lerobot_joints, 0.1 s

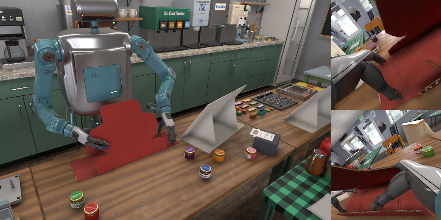R joints -15 12 0 117 68 -46 22, 381 -110 114, 10 94 -31, 98 -14 -11, 96, tips 15 -12 123, 21 106 124, 4 106 126. L joints 4 48 -34 118 12 -51 58, 400 227 17, 5 -21 -98, -100 -3 -5, 96, tips 15 12 122, 22 -106 124, 4 -106 125. Torso joints 339. Base. Camera 1282 -382 706, -74 51 -44, 55 83 4
{"right_j1.pos": -15.0, "right_j2.pos": 11.7, "right_j3.pos": 0.2, "right_j4.pos": 117.1, "right_j5.pos": 68.4, "right_j6.pos": -45.8, "right_j7.pos": 22.0, "right_grip.pos": 100, "right_thumb_x.pos": 15.2, "right_thumb_y.pos": -12.3, "right_thumb_z.pos": 123.0, "right_index_x.pos": 21.0, "right_index_y.pos": 105.5, "right_index_z.pos": 124.3, "right_middle_x.pos": 3.7, "right_middle_y.pos": 106.3, "right_middle_z.pos": 125.7, "left_j1.pos": 3.7, "left_j2.pos": 48.0, "left_j3.pos": -33.8, "left_j4.pos": 117.8, "left_j5.pos": 12.0, "left_j6.pos": -50.9, "left_j7.pos": 57.7, "left_grip.pos": 100, "left_thumb_x.pos": 15.3, "left_thumb_y.pos": 11.8, "left_thumb_z.pos": 122.1, "left_index_x.pos": 21.6, "left_index_y.pos": -105.7, "left_index_z.pos": 124.2, "left_middle_x.pos": 4.1, "left_middle_y.pos": -106.4, "left_middle_z.pos": 125.1, "t1.pos": 338.9, "forward.pos": 0.0, "left.pos": 0.0, "turn_left.pos": 0.0}

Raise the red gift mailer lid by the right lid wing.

{"right_j1.pos": -16.7, "right_j2.pos": 11.6, "right_j3.pos": -0.7, "right_j4.pos": 117.8, "right_j5.pos": 67.5, "right_j6.pos": -42.9, "right_j7.pos": 23.1, "right_grip.pos": 100, "right_thumb_x.pos": 15.4, "right_thumb_y.pos": -11.9, "right_thumb_z.pos": 123.3, "right_index_x.pos": 20.9, "right_index_y.pos": 105.9, "right_index_z.pos": 124.4, "right_middle_x.pos": 3.3, "right_middle_y.pos": 103.9, "right_middle_z.pos": 125.7, "left_j1.pos": 3.0, "left_j2.pos": 46.9, "left_j3.pos": -34.1, "left_j4.pos": 115.5, "left_j5.pos": 10.6, "left_j6.pos": -49.1, "left_j7.pos": 58.1, "left_grip.pos": 100, "left_thumb_x.pos": 17.3, "left_thumb_y.pos": 6.9, "left_thumb_z.pos": 123.2, "left_index_x.pos": 21.5, "left_index_y.pos": -105.7, "left_index_z.pos": 124.5, "left_middle_x.pos": 2.0, "left_middle_y.pos": -110.4, "left_middle_z.pos": 125.5, "t1.pos": 337.9, "forward.pos": 0.1, "left.pos": 0.0, "turn_left.pos": 0.0}
